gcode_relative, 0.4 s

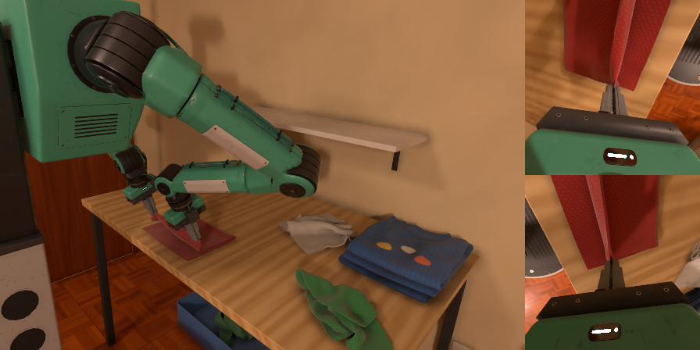R 338 -52 63, 35 -1 -94, 94 0 35, 3. L 332 191 64, 33 1 -94, -94 0 -33, 3. Base. Camera -223 -848 584, 69 65 -32, 69 -72 4

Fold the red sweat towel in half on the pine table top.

T1 G91 G1 X-7.6 Y-0.1 Z-5.8 A0.3 B-0.5 C-0.5 S2.1
T2 G91 G1 X-5.3 Y0.3 Z-5.5 A-0.1 B-0.5 C-0.6 S1.5
